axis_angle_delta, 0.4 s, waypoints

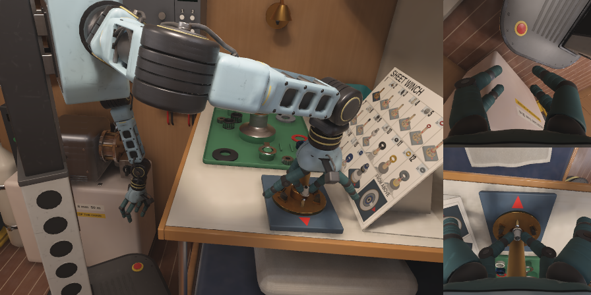R 380 -483 956, 6 12 -99, -89 46 0, 112, tips 19 -92 115, 19 92 115, -19 12 131, -19 -12 131. L 159 201 463, -20 2 -98, -90 -40 17, 46, tips 19 31 131, 19 -31 131, -19 -31 131, -19 31 131. Base. Camera -74 -879 1358, 45 76 -47, 87 -48 5

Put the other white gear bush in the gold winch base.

right position: 0.0 0.0 -0.5; rotation: -0.60 -0.79 -0.16 0.2; thumb: 0.0 0.0 0.0; middle: 0.0 -1.1 -0.4; ring: 0.0 1.1 -0.5
left position: 0.0 0.0 0.0; rotation: 0.21 -0.98 -0.04 0.1; gripper: 4.7; thumb: 0.0 0.0 0.0; index: 0.0 0.0 0.1; middle: 0.0 0.0 0.1; ring: 0.0 0.0 0.1
base: 0.0 0.0 0.0
